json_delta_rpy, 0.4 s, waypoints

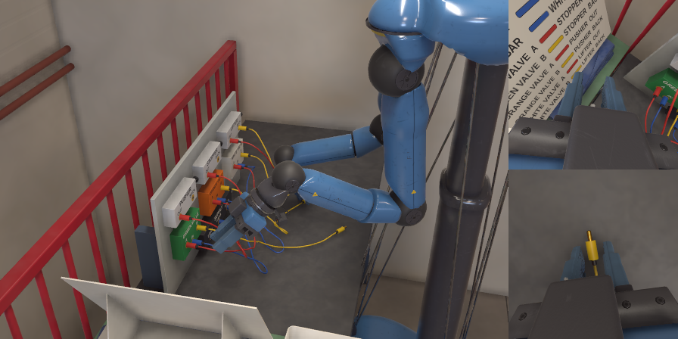R 356 -228 22, -22 -36 -91, -86 51 0, 28. L 429 402 310, 66 35 -67, 47 -88 0, 28. Base. Camera 32 1381 1157, 25 -81 -53, -96 -28 -3

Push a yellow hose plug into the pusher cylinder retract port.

{"right": {"position": {"x": 0.4, "y": 0.1, "z": -6.7}, "rotation": {"roll": 0.1, "pitch": -0.1, "yaw": 0.1}}, "left": {"position": {"x": 0.1, "y": 0.2, "z": 0.1}}, "base": {"forward": 0.1, "left": 0.0, "turn_left": 0.0}}
